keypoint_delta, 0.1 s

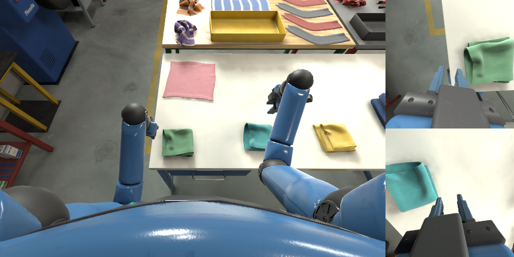R 356 657 463, 0 98 21, 4 -21 98, 36. L -190 686 339, -3 98 18, 95 8 -29, 30. Base. Head 0 62. Camera 1574, 0 88 47, 100 0 0

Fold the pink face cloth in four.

R475501516499501497500502497 L504496527502500491498498506 B500500500
